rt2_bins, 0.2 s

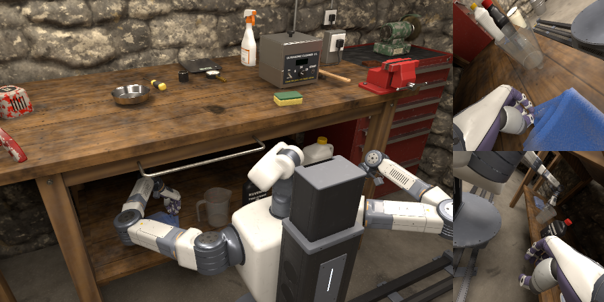R 198 -394 621, 0 -2 -100, 50 87 -1, 30, tips 15 24 125, 21 70 126, 4 69 125, -13 70 121, -28 72 109. L 620 207 467, 1 12 -99, 8 99 12, 0, tips 16 -45 122, 22 -58 125, 4 -44 124, -13 -47 122, -28 -49 110. Base. Camera -574 456 1477, 79 -35 -50, -41 -91 -2

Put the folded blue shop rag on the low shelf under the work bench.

0 128 128 128 128 128 128 175 128 128 128 128 128 128 128 128 128 128 128 128 128 128 128 128 123 127 139 127 128 255 128 128 128 128 128 128 128 128 128 128 128 128 128 128 128 128 128 128
